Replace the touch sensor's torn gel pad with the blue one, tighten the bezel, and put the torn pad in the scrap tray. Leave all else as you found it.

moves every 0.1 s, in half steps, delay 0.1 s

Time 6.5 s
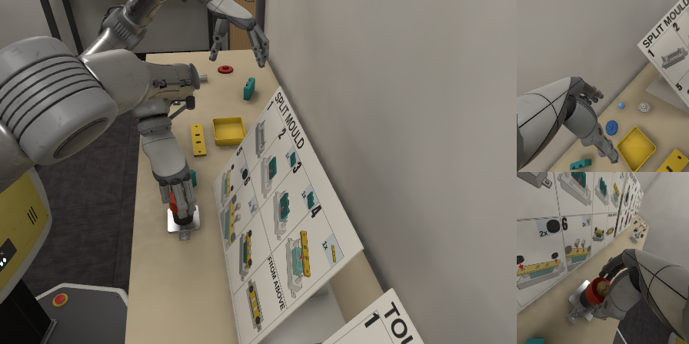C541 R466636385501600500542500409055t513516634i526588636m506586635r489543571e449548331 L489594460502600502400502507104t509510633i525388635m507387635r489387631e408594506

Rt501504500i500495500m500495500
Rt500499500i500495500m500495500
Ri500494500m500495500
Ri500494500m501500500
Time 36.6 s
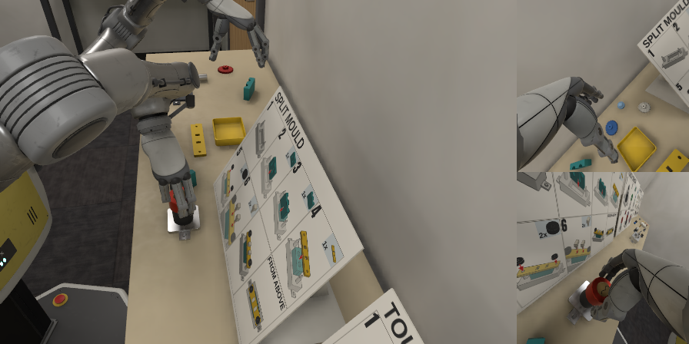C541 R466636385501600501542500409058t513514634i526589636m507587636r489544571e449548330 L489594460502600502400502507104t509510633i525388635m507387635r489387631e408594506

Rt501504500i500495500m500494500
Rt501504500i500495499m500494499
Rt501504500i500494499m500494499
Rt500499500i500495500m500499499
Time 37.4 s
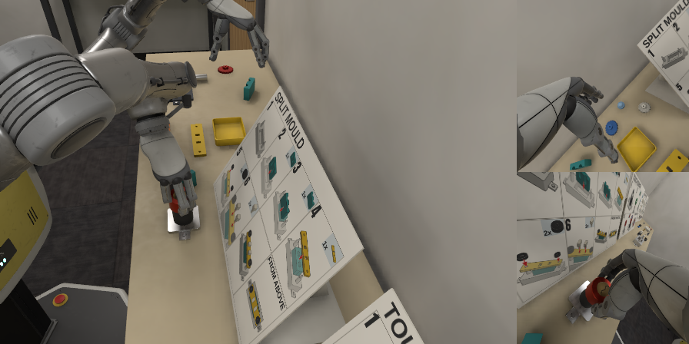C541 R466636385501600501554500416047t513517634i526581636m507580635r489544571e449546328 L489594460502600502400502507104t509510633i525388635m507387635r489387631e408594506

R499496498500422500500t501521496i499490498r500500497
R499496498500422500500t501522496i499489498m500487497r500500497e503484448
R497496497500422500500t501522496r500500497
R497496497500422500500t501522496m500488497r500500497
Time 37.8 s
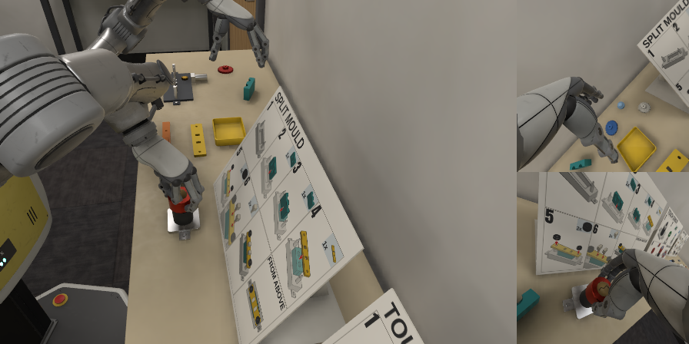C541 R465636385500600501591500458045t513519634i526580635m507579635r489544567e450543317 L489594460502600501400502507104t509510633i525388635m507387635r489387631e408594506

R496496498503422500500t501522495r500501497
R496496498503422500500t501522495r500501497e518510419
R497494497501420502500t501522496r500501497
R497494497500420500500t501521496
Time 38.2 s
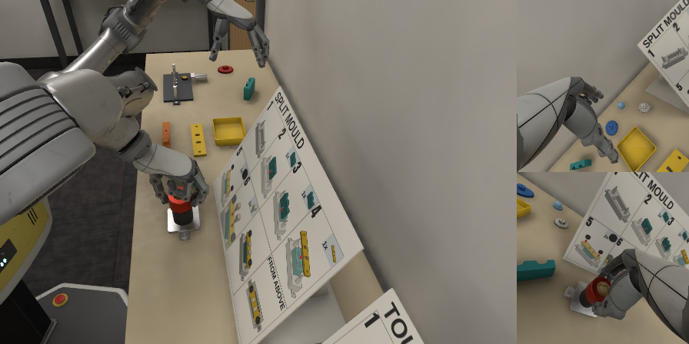C541 R464636384499600501599500516045t513519634i526581635m506580636r489545563e454545300 L489594460502600501400502507104t509510633i525388635m507387635r489387631e408594506

R497496497501422502500t501521496r500501498
R496496498501422502500t501521496e524548417
R496494498501422502500t500521496m500487496r500501499
R497494497501422502500t500521496
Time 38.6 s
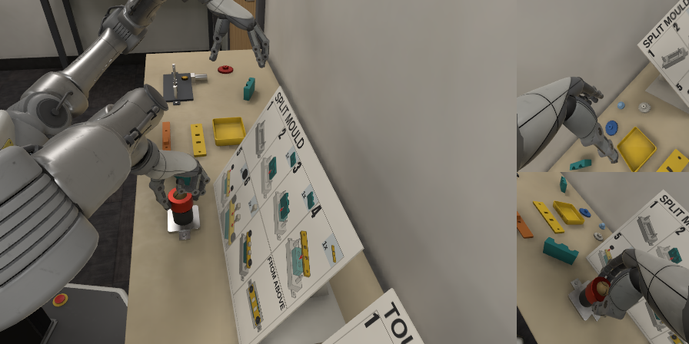C541 R464635383500600499573501568045t513519634i526581635m506580636r489546561e459554284 L489594460502600501400502507104t509510633i525388635m507387635r489387631e408594506

R497494497503432503500t500521496i499488498
R497494497503448503500t500521496
R497494497503470503500t500520496
Rt500520496
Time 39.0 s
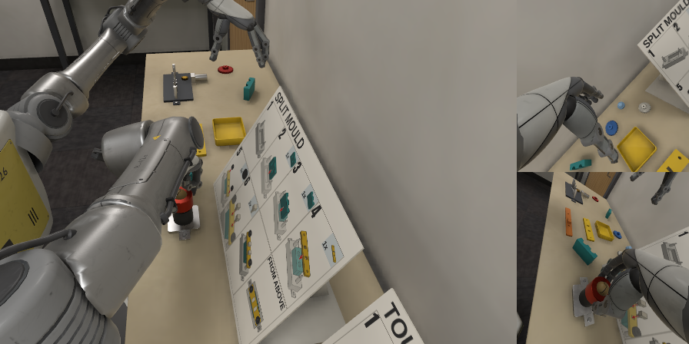C541 R465635382500600500536500593045t514520634i526581635m506580636r489546560e464567275 L489594460502600501400502507104t509510633i525388635m507387635r489387631e408594506

Rt500520496
Rt500520496
R497498497500500500500t500521496
Rt500520496
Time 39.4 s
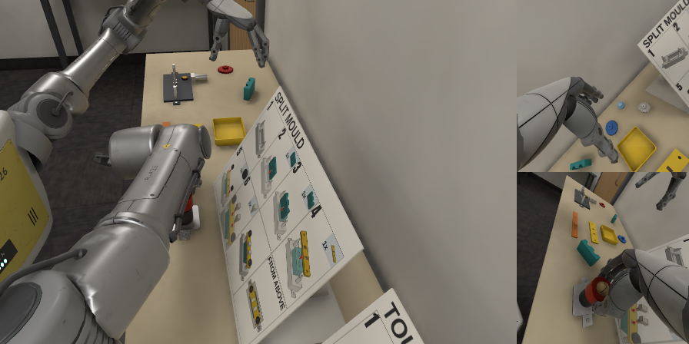C541 R465635382500600500534500594045t513520634i526581635m507580636r489546560e464568274 L489594460502600502400502507104t509510633i525388635m507387635r489387631e408594506

Rt500521496
Rt499520496
Rt499520496
R499498498500500500500t499520496
Rt499520496
R497498497t499521496
Rt499521496
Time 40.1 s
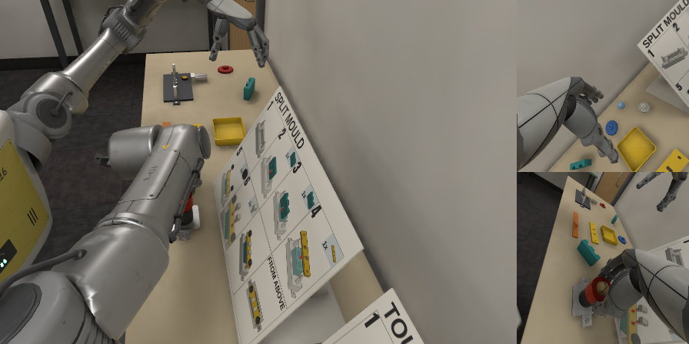C541 R465635383500600500533500594045t513519634i526581635m507580636r489546560e464568274 L489594460502600502400502507104t509510633i525388635m507387635r489387631e408594506

R499498498500500500500t499521496
Rt499521496
Rt499521496
Rt499521496
Rt499515497i499492498m500491497
Rt500504500i500498500m500497500
Rt500499500i500501500m500501500
hold
Ri500501500m500501500
Rt500499500i500501500m500501500
Rt500497500i500503500m500503500
Rt499493500i499506500m500508500r500499504
Rt499492500i499509500m500510500r500498506
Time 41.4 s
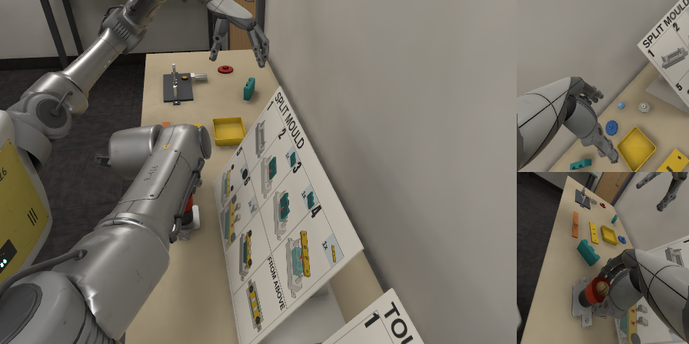C541 R465635382500600500533500594052t513516634i527584636m507583636r489546560e464568275 L489594460502600502400502507104t509510633i525388635m507387635r489387631e408594506

Rt499495500i499506500r500497507
Rt500499500r500499506
Rm500500499r500500505
R496498498500506500500r500500503
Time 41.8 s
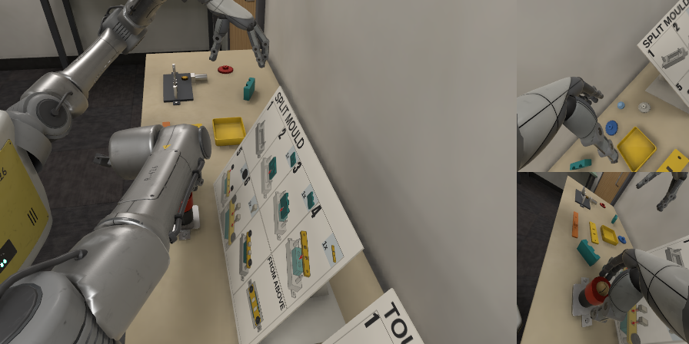C541 R465635382500600500533500594066t512510634i525591636m507592636r489543569e464568275 L489594460502600502400502507104t509510633i525388635m507387635r489387631e408594506

R496496498500524503500
R496496498500542503500
R495498497498564501500
R496498498500582500500
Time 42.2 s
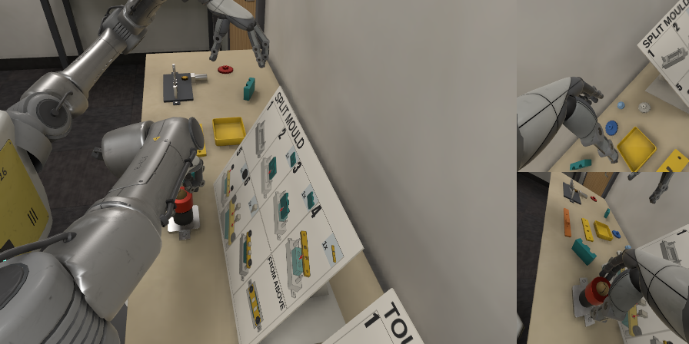C541 R464635383498600500553501585065t512510634i525591636m507591635r489543571e460558280 L489594460502600502400502507104t509510633i525388635m507387635r489387631e408594506

R497496500499590498500
R497498500499592498500e469438600
R499498498499592498500
R499498498497592497500
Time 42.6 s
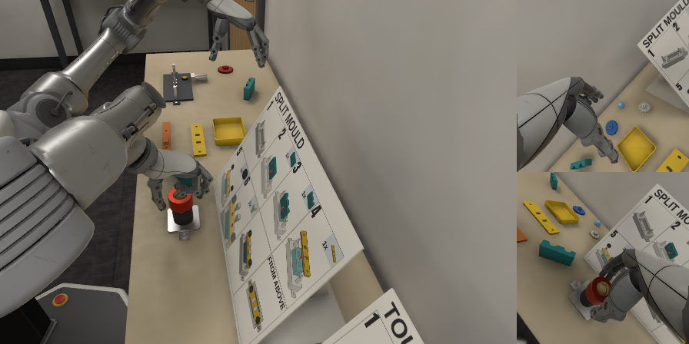C541 R464635384498600502594501534065t512510634i525591636m507591635r489543571e454545298 L489594460502600502400502507104t509510633i525388635m507387635r489387631e408594506

R499498498497590497500
R497500500499590498500e479490599
R496500498497592500500
R496500498497592500500
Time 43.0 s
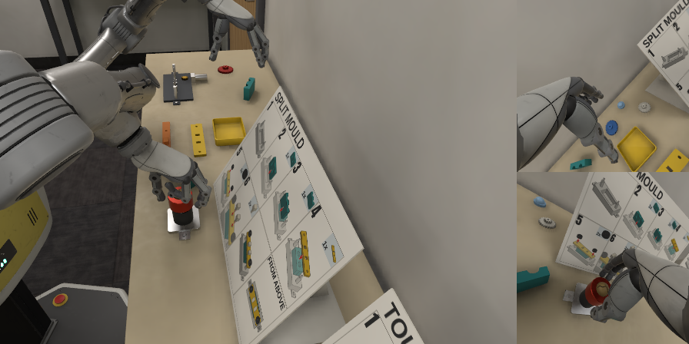C541 R465635385500600502595501468065t512510634i525591636m507591635r489543571e449542317 L489594460502600502400502507104t509510633i525388635m507387635r489387631e408594506

R497500500497592500500
R499500498498586501500
R496500498500570500500
R497500497500550500500
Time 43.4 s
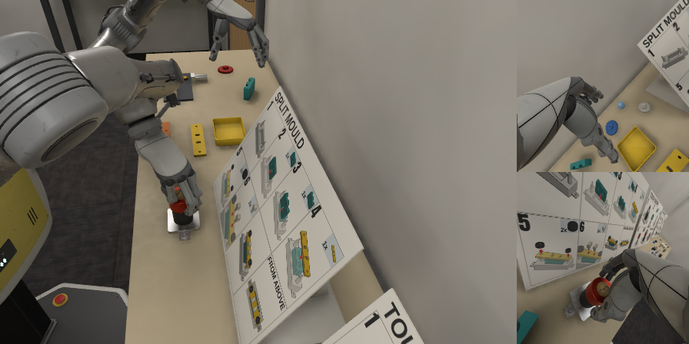C541 R466635385501600501556501417065t512510634i525591636m507591635r489543571e449547329 L489594460502600502400502507104t509510633i525388635m507387635r489387631e408594506

R499500498498526501500e499510517
R499500498
hold
hold
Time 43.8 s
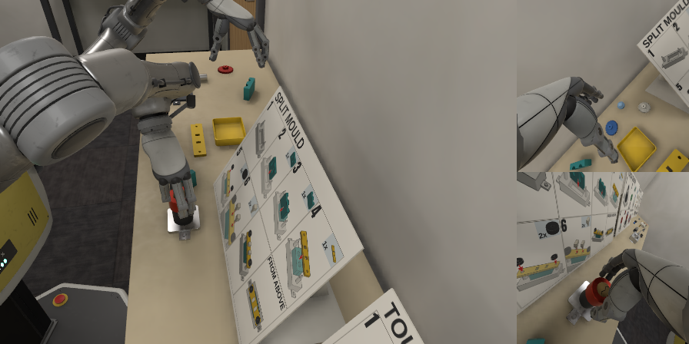C541 R466636385501600500542500409065t512510634i525591636m507591635r489543571e448548331 L489594460502600502400502507104t509510633i525388635m507387635r489387631e408594506

Rt500501500i500498500m500498500
Rt501504500i500496500m500495500
Ri500496500
Rt501504500i500495500m500495500
Rt501504500i500495500m500495500
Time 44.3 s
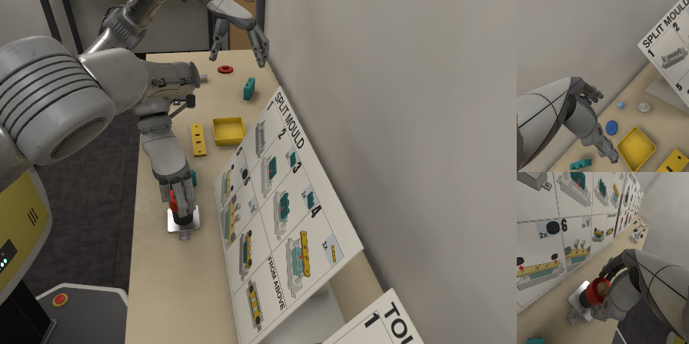C541 R466635385501600500542500409058t513514634i525587636m507587635r489543571e448548330 L489594460502600502400502507104t509510633i525388635m507387635r489387631e408594506

Rt501504500i500495500m500495500
Rt501504500i500495500m500495500
Rt500499500i500495500m500495500
Rt500499500i500494500m500495500
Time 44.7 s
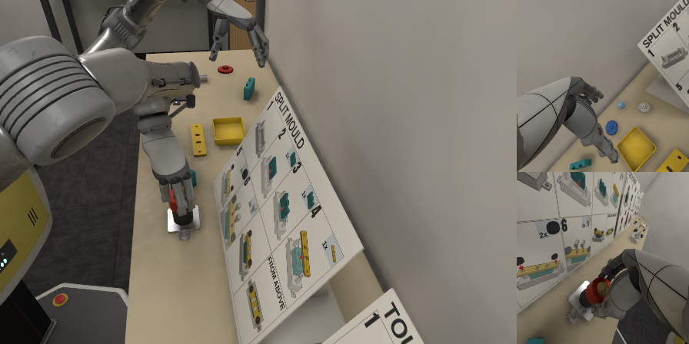C541 R466635385501600500542500409049t513517634i525582636m507581635r489543571e449548330 L489594460502600502400502507104t509510633i525388635m507387635r489387631e408594506

Rt500506499i500498499m500498499
Rt501515498i499494498m500495498r500501497
Rt502523496i499491498m500492497r500500497
R497498500502496499500t501522496i499489498m500491497r500500497
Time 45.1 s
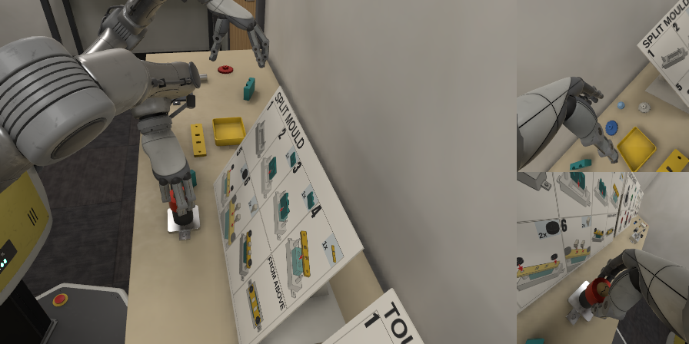C541 R466636385501600500542500409046t513518634i525580635m507580635r489544569e449548331 L489594460502600502400502507104t509510633i525388635m507387635r489387631e408594506

R497498497502482499500t501522496i499488498m500489497r500500497
R497496497500464500500t501521496i499487498r500500497
R499496498500444500500t501522496r500500497
R499496498500428500500t501522496r500501497
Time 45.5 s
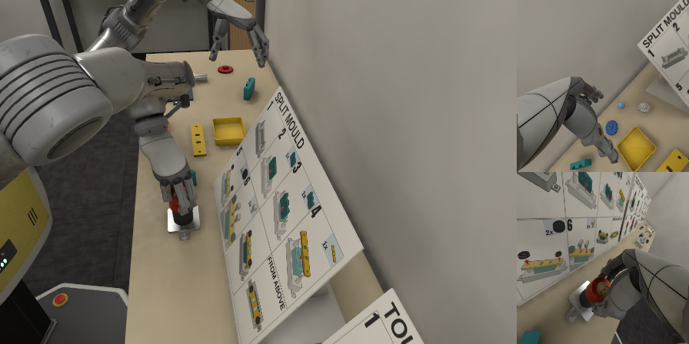C541 R466636385501600501558500419045t513518634i526580635m507579635r489544566e448546327 L489594460502600501400502507104t509510633i525388635m507387635r489387631e408594506

R497496500500422500500t501522496r500501497
R497496500500422500500t501522496r500501497e506486445
R497496500500420500500t501522496
R496496498500420500500t501522496r500501498
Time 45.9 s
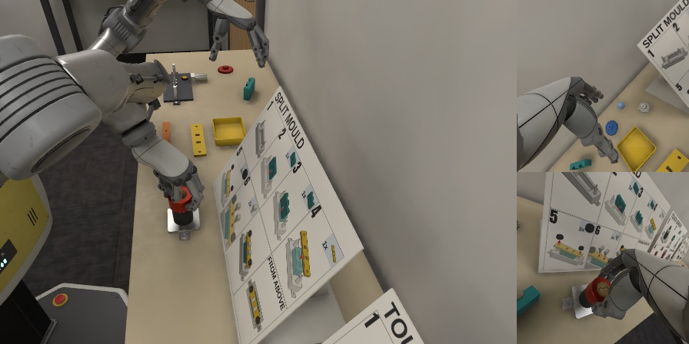C541 R465635385500600501593500464045t513519634i526580635m507579635r489545562e450543315 L489594460502600501400502507104t509510633i525388635m507387635r489387631e408594506

R497496497503422500500t501522496
R496496498503422500500t501521495r500502499e520514418
R496496498501422502500t501521495
R496494498501422502500t501521495
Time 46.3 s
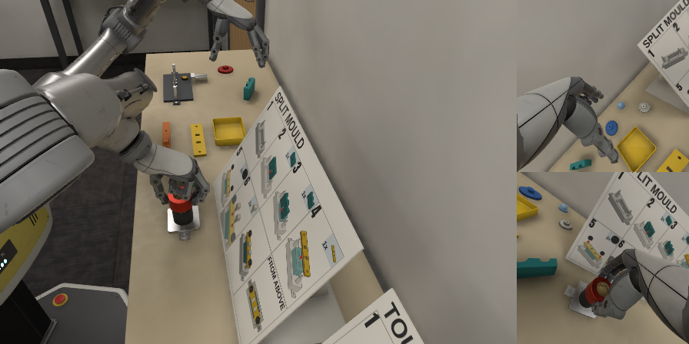C541 R464635384500600500598500522045t513519634i526580636m507580635r489547560e454545299 L489594460502600501400502507104t509510633i525388635m507387635r489387631e408594506

R496494498501420502500t501521496
R496496498501420502500t501521496e525552418
R496496498501422502500t501521496
R496494498501426502500t501521496
